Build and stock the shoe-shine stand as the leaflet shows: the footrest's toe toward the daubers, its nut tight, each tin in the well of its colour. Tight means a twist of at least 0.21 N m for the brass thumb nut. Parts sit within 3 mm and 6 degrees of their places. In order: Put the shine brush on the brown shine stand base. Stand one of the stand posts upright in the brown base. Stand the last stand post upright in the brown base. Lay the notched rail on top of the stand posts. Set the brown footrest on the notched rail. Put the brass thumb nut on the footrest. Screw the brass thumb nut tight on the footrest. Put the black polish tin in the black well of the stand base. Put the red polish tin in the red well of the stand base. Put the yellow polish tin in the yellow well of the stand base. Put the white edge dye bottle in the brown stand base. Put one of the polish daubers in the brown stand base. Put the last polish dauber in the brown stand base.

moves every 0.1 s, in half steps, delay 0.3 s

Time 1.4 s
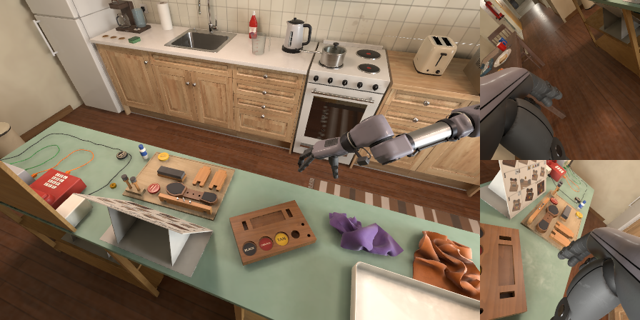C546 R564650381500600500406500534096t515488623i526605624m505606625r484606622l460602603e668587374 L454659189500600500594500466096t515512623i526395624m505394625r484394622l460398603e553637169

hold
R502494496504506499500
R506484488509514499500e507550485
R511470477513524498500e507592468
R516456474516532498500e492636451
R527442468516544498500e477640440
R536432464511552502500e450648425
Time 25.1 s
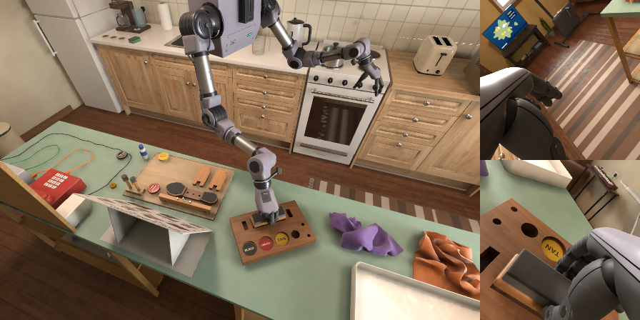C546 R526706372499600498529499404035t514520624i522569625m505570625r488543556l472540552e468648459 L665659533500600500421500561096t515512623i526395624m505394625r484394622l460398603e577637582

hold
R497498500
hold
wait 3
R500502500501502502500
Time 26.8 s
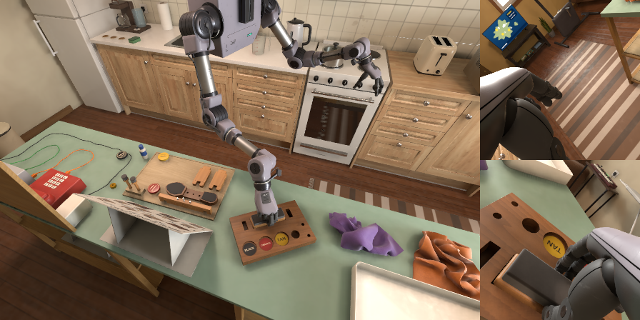C546 R525709372498600498529499404035t514520624i522569625m505570625r488543556l472540552e469648459 L665659533500600500421500561096t515512623i526395624m505394625r484394622l460398603e577637582

hold
R500504500t502513497i499493498m500494498
Rt501500500i500499500m500499500
Rt500499500i500501500m500501500
hold
Ri500501500m500501500
Rt500499500i500501500m500502500
Rt500496500i501506500m500506500
Rt500493500i501511500m500509500r500498504l500498504
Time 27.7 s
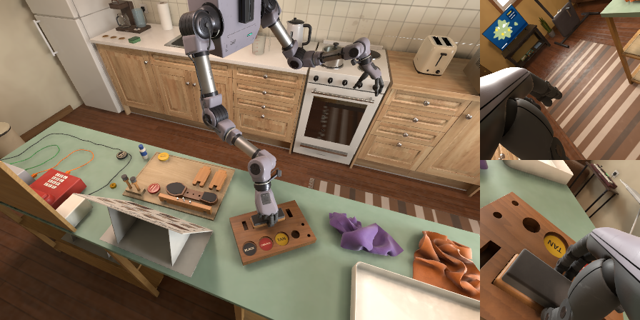C546 R525709372498600498528499404039t514517624i523571625m505571625r488543556l472540552e469648459 L665659533500600500421500561096t515512623i526395624m505394625r484394622l460398603e577637582

Rt501494500i501510500r500497506l501498505
R500498500t501498500i500504500r500498507l500498505
Rt500501500r500499505l500499504
Rt500502500r500500503
R500488500i500499500r500500502
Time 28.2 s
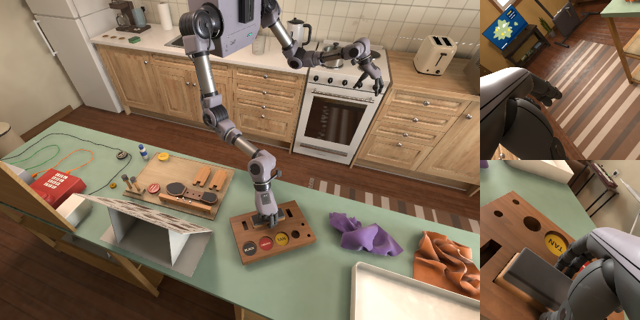C546 R525710372498600498528499404055t515511624i524582626m505580625r489540561l473538556e469648459 L665659533500600500421500561096t515512623i526395624m505394625r484394622l460398603e577637582

R498464501500498500500
R482442506500486500500
R457434516502468499500
R433434531502450499500
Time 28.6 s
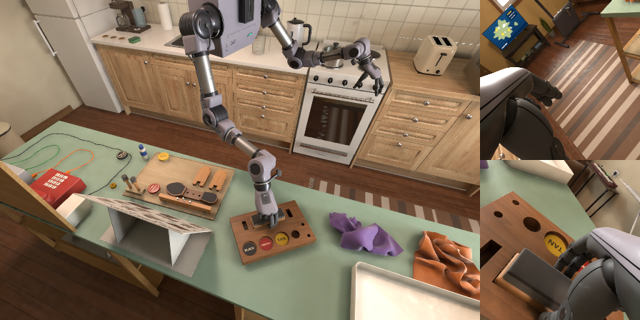C546 R525708372498600498529499404053t515513624i524581626m505581625r489540566l473537559e468649459 L665659533500600500421500561096t515512623i526395624m505394625r484394622l460398603e577637582

R423436544502436499500
R427446560503430500500
R438458577503428500500
R455476592504432499500
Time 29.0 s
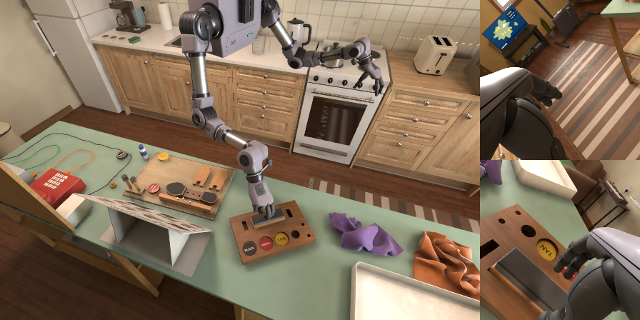C546 R516695376499600498552498414053t515513624i524581626m505581625r489540566l473537559e445648459 L665659533500600500421500561096t515512623i526395624m505394625r484394622l460398603e577637582

R469490597504438499500
R478496592504448499500
R484500581504456499500
R488500558504468499500
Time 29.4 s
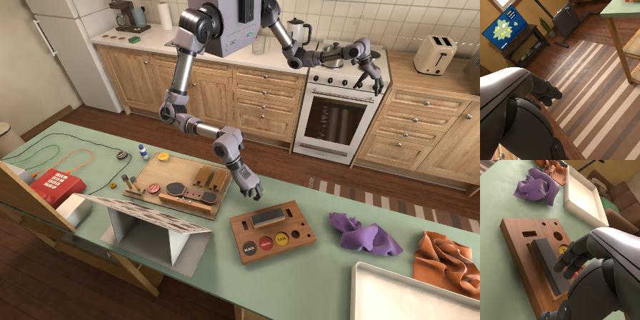C546 R504687393499600498586500449053t515513624i524581626m505581625r489540566l473537559e418638456 L665659533500600500421500561096t515512623i526395624m505394625r484394622l460398603e578637582

R494500526502484499500
hold
R500502500
R500502500503500500500
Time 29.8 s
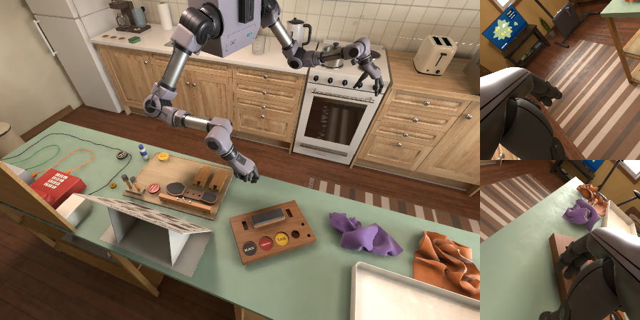C546 R502687406500600499596500473053t515513624i524581626m505581625r489540566l473537559e410634457 L665659533500600500421500561096t515512623i526395624m505394625r484394622l460398603e578637582

R500500500
hold
hold
Ri500501500m500499500
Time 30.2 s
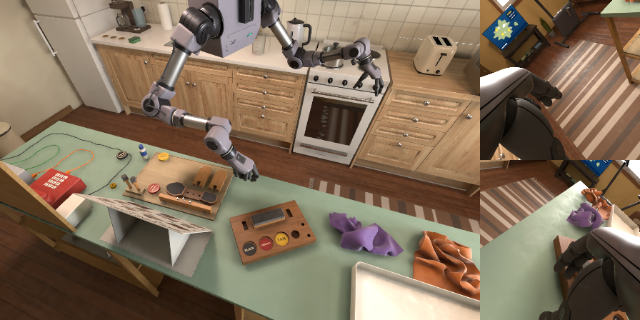C546 R501687407500600500597500475053t515513624i524581626m505581625r489540566l473537559e410633456 L665659533500600500421500561096t515512623i526395624m505394625r484394622l460398603e577637582

Rt500494501i501507501m500490497
Rt500485501i502516501m500471480
Rt500479499i502518500m500466461
Rt500482498i501516498m500477457
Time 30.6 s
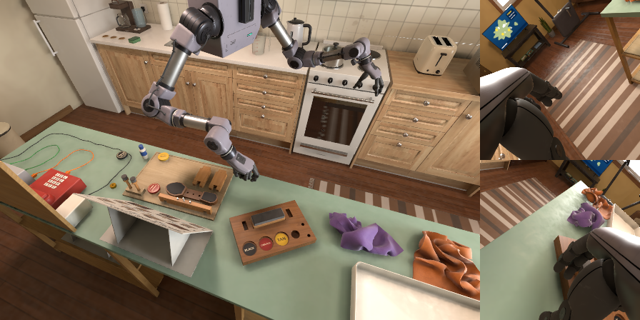C546 R501687407500600500597500475054t515511625i524583626m505577624r489540566l473537559e410633456 L665659533500600500421500561096t515512623i526395624m505394625r484394622l460398603e577637582

Rm500492476
Rm500499489
Rm500500496
hold
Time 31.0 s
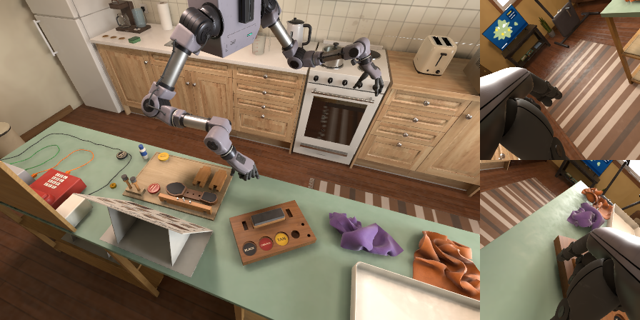C546 R501687407500600500597500475070t515489623i526603625m505543579r489540566l473537559e410633456 L665659533500600500421500561096t515512623i526395624m505394625r484394622l460398603e577637582

hold
B495498495
B484494481
B469489463
B458485451
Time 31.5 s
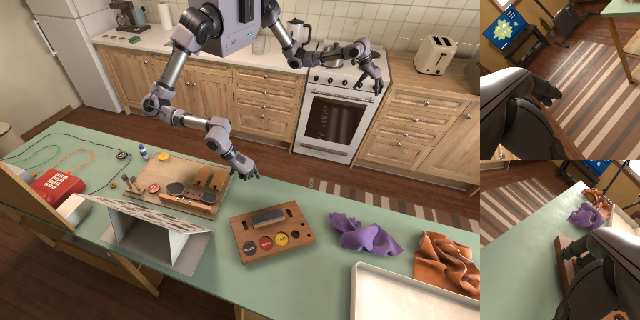C546 R501687407500600500597500475071t515488623i526604625m505543575r489540566l473537559e409633456 L665659533500600500421500561096t515512623i526395624m505394625r484394622l460398603e577637582

B456484449
B464487459
B479493475
hold
